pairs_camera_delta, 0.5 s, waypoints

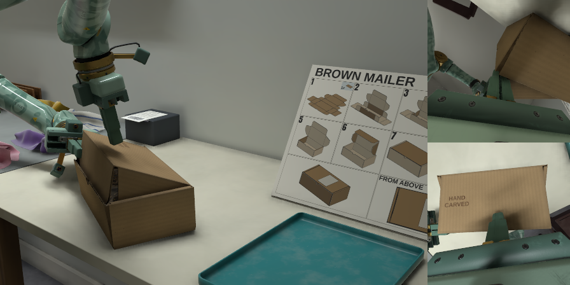R -180 -10 930, 18 90 39, 56 24 -80, 0. L -272 20 1048, 44 25 -86, 89 4 46, 2. Base. Camera 1196, 0 -96 -28

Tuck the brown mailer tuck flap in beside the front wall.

R: position x=-5 y=+2 z=+13 rotation rx=-0.1 ry=+0.2 rz=+0.1 | L: position x=+0 y=+0 z=+0 rotation rx=+0.5 ry=+0.0 rz=-0.4 grip=-2 | base forward=+0 left=+0 turn_left=+0.0
